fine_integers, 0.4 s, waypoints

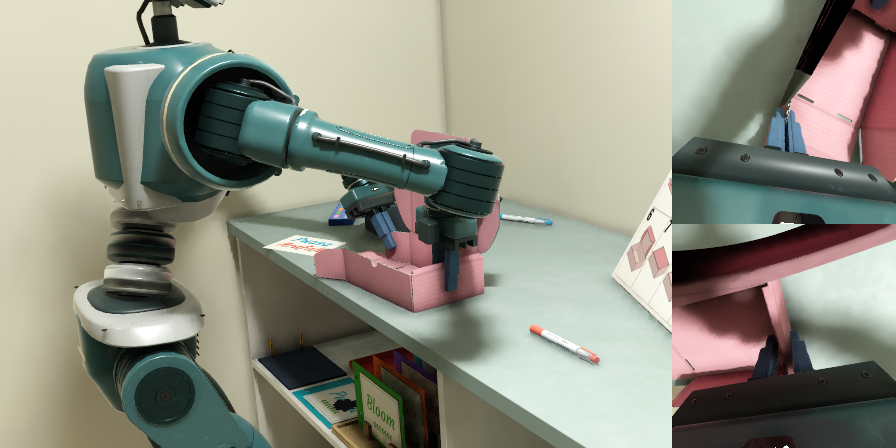R 425 -106 839, -1 9 -100, 9 -99 -9, 19. L 461 157 839, 17 -52 -83, -94 -33 2, 2. Base. Camera -323 -1408 1338, 38 89 -25, 91 -41 -8
42455,-10555,83888,-30520,-1437,20,1907,46102,15653,83912,22211,-15655,6512,204,0,0,0

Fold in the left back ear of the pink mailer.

42472,-11002,83488,-31258,-1479,36,986,46113,15650,83890,22071,-15592,6470,0,-14,-8,3
